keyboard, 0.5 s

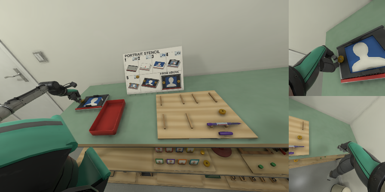R 434 167 111, 0 100 0, 65 0 76, 96, tips 15 -12 123, 21 106 124, 4 106 125, -13 107 122, -28 104 102. L -530 374 540, 0 100 0, 20 0 -98, 0, tips 15 -48 122, 16 -57 124, 7 -43 70, -10 -40 62, -21 -39 56. Base. Head 41 26. Camera 409, -8 58 81, 99 14 0

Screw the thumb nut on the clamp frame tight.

L> a1 r1 index 1 6 0
